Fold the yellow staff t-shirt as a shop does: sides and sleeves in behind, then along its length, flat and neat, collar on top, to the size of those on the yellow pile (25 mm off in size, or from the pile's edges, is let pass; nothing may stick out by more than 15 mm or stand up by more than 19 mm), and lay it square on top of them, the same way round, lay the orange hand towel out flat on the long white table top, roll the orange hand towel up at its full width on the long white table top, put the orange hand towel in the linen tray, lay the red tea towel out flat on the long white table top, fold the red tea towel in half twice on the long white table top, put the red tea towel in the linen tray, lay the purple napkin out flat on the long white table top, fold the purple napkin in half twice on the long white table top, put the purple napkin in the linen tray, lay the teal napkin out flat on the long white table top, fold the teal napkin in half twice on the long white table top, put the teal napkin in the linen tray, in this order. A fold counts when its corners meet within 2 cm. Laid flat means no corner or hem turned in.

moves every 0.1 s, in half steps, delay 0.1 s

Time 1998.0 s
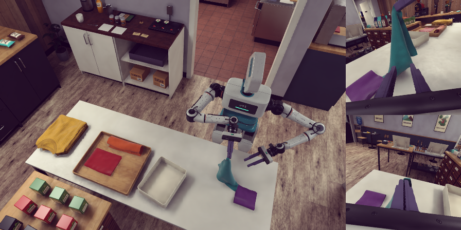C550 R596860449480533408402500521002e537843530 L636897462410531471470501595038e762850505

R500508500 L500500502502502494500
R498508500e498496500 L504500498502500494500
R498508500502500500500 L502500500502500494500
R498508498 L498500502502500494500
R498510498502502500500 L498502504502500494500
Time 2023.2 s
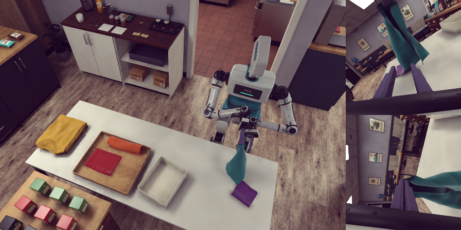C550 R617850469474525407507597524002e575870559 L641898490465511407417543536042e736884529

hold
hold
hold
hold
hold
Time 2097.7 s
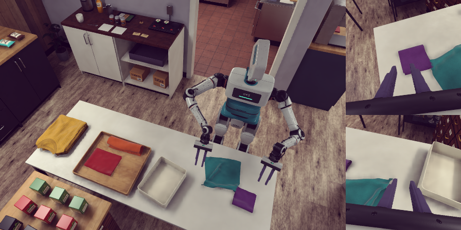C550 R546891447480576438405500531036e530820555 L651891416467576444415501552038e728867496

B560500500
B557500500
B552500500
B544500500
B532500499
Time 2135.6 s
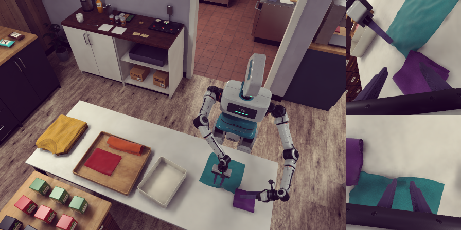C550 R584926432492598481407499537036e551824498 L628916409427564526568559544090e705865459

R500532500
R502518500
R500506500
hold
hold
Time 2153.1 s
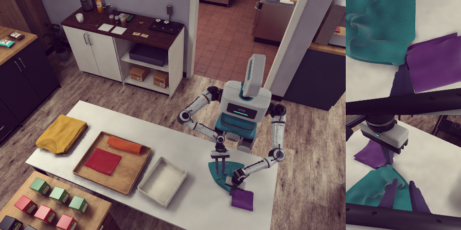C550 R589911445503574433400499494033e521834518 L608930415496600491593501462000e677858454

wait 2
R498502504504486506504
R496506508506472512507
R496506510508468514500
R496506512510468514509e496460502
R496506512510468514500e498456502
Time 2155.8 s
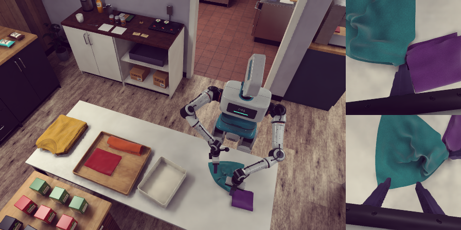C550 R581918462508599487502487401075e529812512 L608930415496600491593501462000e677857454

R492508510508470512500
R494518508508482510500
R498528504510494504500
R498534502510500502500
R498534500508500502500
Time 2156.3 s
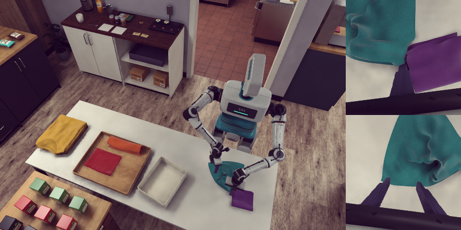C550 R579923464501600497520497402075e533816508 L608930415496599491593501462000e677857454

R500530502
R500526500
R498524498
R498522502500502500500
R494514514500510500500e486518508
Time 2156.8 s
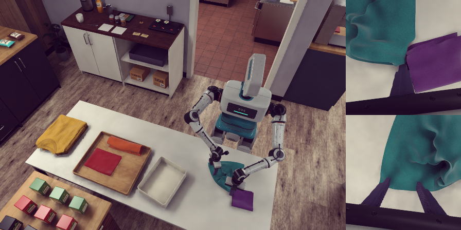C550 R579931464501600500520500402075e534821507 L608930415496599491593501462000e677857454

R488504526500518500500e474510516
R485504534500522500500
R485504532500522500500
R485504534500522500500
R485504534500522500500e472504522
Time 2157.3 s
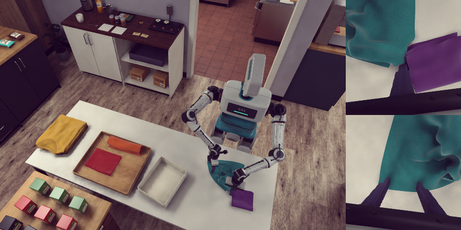C550 R576931471501600499503499400075e528821511 L608930415496599491593501462000e677857454

R485504534500522500500e468516527
R487504534500522500500
R489504534502522500500
R493504530500522500500
R495504530500520500500
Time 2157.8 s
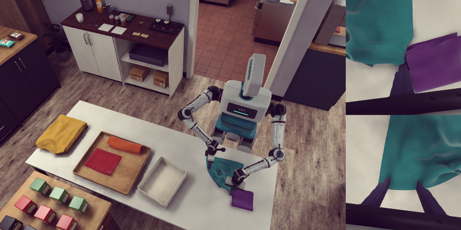C550 R573931480500600499482500402075e521822517 L608930415496599491593501462000e677857454

R495504532500520500500
R497504532500522500500
R497504530500522500500
R497504530502520500500e484514518
R497504530500520500500e480522522
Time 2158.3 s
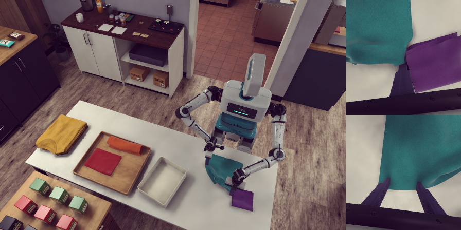C550 R572931488500600499464499407075e518823521 L608930415496599491593501462000e677857454

R496504520500512500500e486518516
R498504506500504500500
hold
hold
hold
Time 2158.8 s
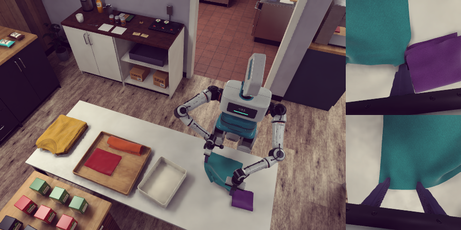C550 R572932491500600499457500410075e516825524 L608930415496599491593501462000e677856454

R498486500
R498470500
R498460496
R500462492500498500487
R499474466498486500500
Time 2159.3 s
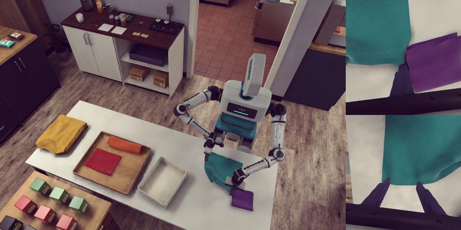C550 R571924491500600499457499410075e515821525 L608930415496599491593500462000e677856454

R501488442498472500475
R503494428496466500500
R503496426494464500487
R501496426494464500500e526498472
R501496426494466502487
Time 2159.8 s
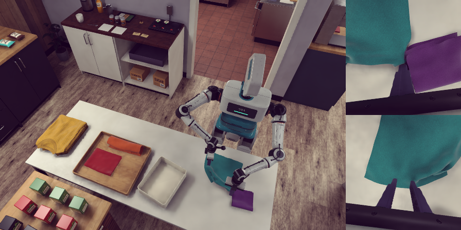C550 R571922472501600496487496401037e520820519 L608930415496599491593500462000e677856454

R503494426494466500500
R503494428494466500488
R501496428494466500500
R503496428494464500488
R503496428494464500500
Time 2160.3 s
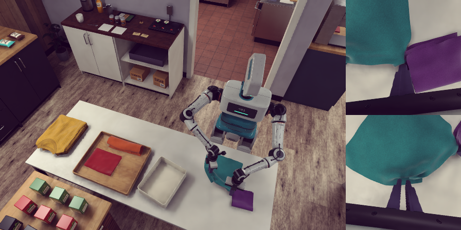C550 R572920452503600492520491402000e527824511 L608930415496599491593500462000e677856454

R503498432494468500500
R501514454498480502500
R504530476e526516482
R504538488502500502500
R502538490504500502500
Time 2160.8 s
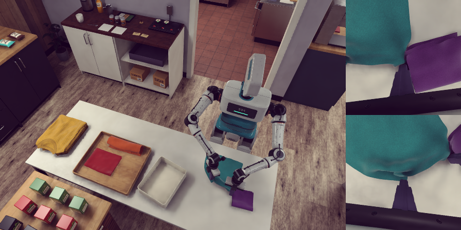C550 R573925441503600492535491407000e535829506 L608930415496599491593500462000e677857454

R502530496
R500522498
R498518498
R496516500500502500500
R486510500500512500500
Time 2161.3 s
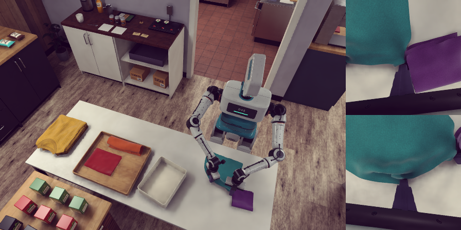C550 R573931441503600494535493407000e538833505 L608930415496599491593500462000e677857454

R472504498498522500500
R464504501500524500500
R462504501500524500500
R464504499500526500500
R464502499500526500500e490494506
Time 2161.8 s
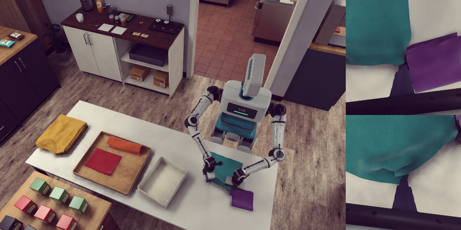C550 R564931441502600492513492401000e534833507 L608930415496599491593501462000e677857454

R464502501500526500500e490492506
R464502501500526502500
R468502503500524500500
R470502505500522500500
R472504506500522500500
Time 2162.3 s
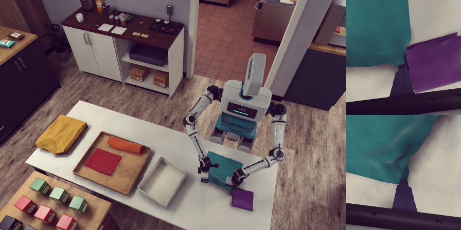C550 R556931441500600492490492401000e530832509 L608930415496599491593501462000e677856454

R472504508502522500500
R470504508502522500500
R470502507500524500500
R472502506500524502500
R474504506500520502500
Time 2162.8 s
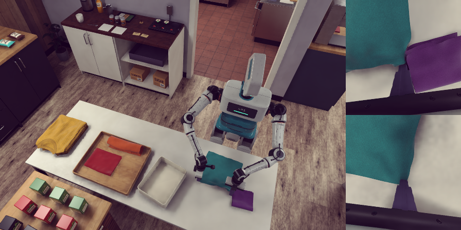C550 R548931444498600493468492405000e527832512 L608930415496599491593500462000e677856454

R484504506500512500500
hold
R498504500
hold
hold
R496504502
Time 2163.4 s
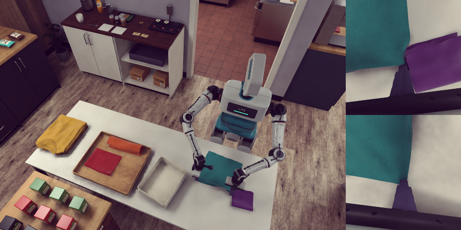C550 R546931444498600493463492407000e526832513 L607930415496599491593501462000e677856454

R490504504
R488504504e496494502
R488502504
R488502504
R488504502
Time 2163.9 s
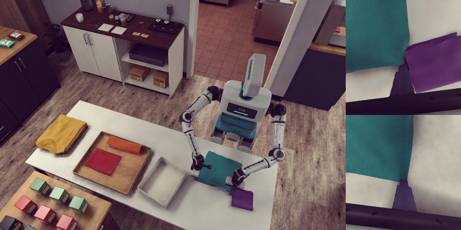C550 R543931445498600493463492407000e525831514 L607930415495599491593501462000e677857454

hold
R496502502
hold
hold
R502492498
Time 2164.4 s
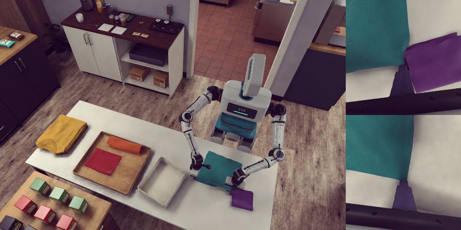C550 R542931446498600493463492407000e524831514 L607930415495599491593501462000e677857454

R504480498
R506470496
R508472496500500498514
R520484494498500488508
R534496493494500478513
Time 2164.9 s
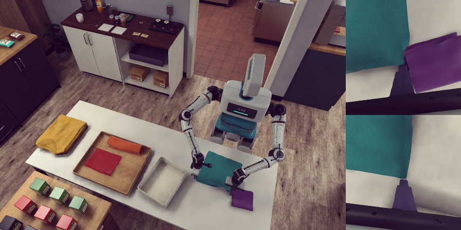C550 R545925445501600492463493407008e523828515 L607930415496599491593501462000e677857454

R538500491492500472500
R540498489492500472505
R540498491492500472500e486516516
R540496491492500472520
R540496491492500472500
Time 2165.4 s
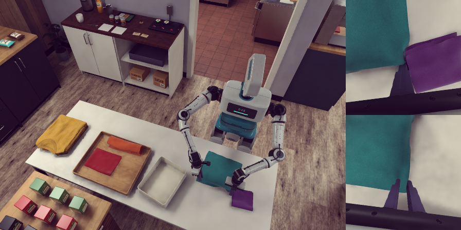C550 R556925442527595484461495408026e519833520 L607930415496599491593501462000e677857454

R540496489492502470506
R540496491492502470500
R540496491492500472506
R538496491492500472500
R534496491492500474500
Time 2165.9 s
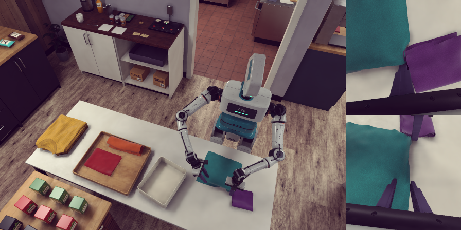C550 R567923440551583476460499408038e517842525 L607930415496599491593501462000e677857454

R520498496496500484500
R508500498
hold
hold
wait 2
R500510502
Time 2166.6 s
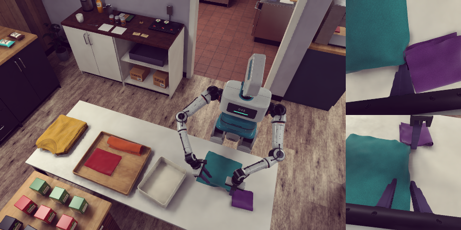C550 R570923439556579475460500408038e517845525 L607930415496599491593501462000e677857454

R502518506
R502522506
R502522506e502506502
R502524506e502506502
R502522506e502508502
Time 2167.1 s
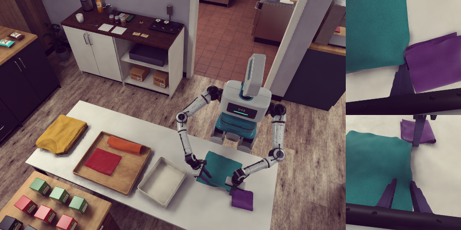C550 R570928441556579475460500408038e518848526 L607930415496599491593501462000e677857454

R502514504e500506502 L506506496
R500504500 L510506492
R500504500500500500500 L510506492
R498504500 L510506492
L512506490
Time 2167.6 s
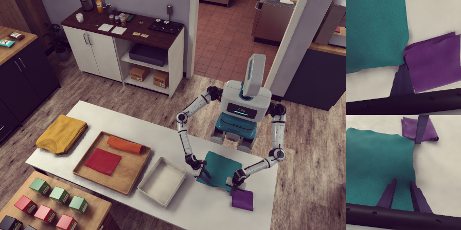C550 R571930441557578474460499408038e518848526 L608930414495599491593501462000e678857454

L514506490
L514506490
L512506490
L514506490
L514506490
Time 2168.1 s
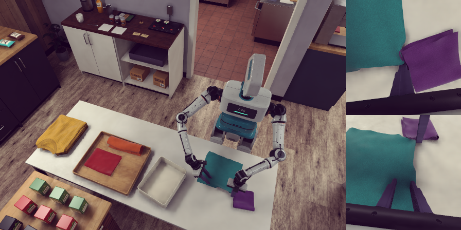C550 R571930441557578474460499408038e518848526 L610930412495599491593501462000e679856453

R496504502
hold
hold
hold
L504496498
L502484498
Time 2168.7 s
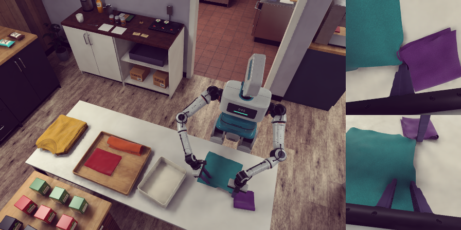C550 R571930442557578474460499408038e518848527 L611930411495599491593501462000e679856453

L498476500
L496476500500500500519
L490480502506500498500
L484482506512500494538
L482484508514500494500
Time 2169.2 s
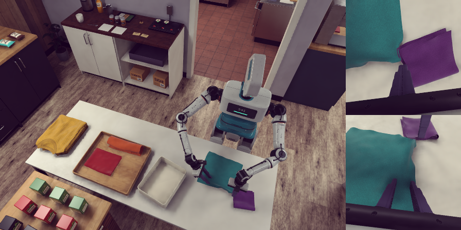C550 R571930442557578474460499408038e518848527 L610924411497600494593501463020e675853453

L482484510516500494526
L484484510516500494500
L484484508514500494520
L484486506514500494500
L486486508514500496500
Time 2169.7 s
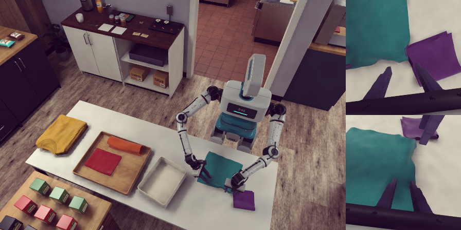C550 R571930442557578474460499408038e518848527 L605920414503600509593500463077e660847455

L490490506508500498500
hold
hold
hold
hold
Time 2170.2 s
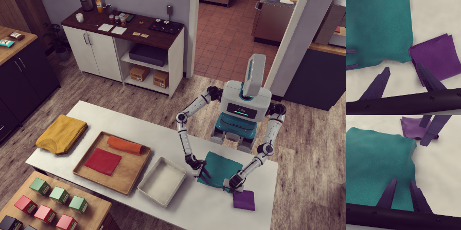C550 R571930442557578474460499408038e518848527 L604918415504599513593501463077e655845457

hold
L500502500
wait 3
L500508502494504502480
L500514502488510504461
L502516504488512506500
L500514504488510508460
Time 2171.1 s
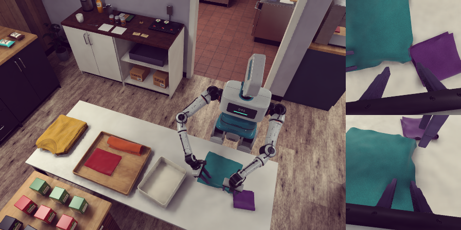C550 R571930442557578474460499408038e518848527 L604920415503600507591500458063e663849455

L500514504486510506467
L500514506488512506466
L500514506488512506500
L500516504488510506500
L500520504492506504500
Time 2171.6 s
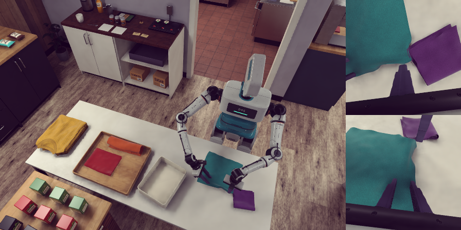C550 R571930442557578474460499408038e518848527 L604924417497600495586500449000e674854453

L502526504
L502530502
L500528500
R498504500 L500516498500490500500
L504508492500480500500
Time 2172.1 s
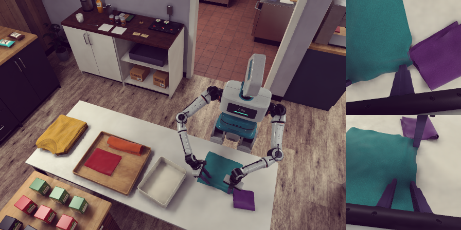C550 R570930442557578474460499408038e518848527 L604930417495600493585500448000e674857454

R500504498 L506508488502478500500
L508508486500478500500e496496500
R500504498 L508508486500476500500e498496500
L508508486500476500500e496500500
R502504496 L508508488500476500500e496502500
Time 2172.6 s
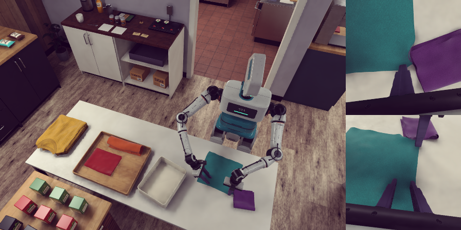C550 R571930441557578474460499408038e518848526 L605930415497600492594501467000e673856455

R502504496 L510508486500476500500
R502504496 L514508486500476498500
R502504496 L514508486500476498500
R502504498 L514508484498476498500
R502504498 L516508484498478498500
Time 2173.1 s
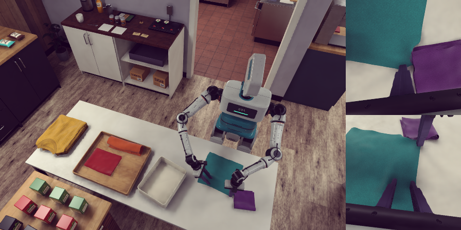C550 R572930440557578474460499408038e519849525 L607930412498600492599501488000e672856455

hold
L508508494500496500500
hold
hold
R496502500 L504506498
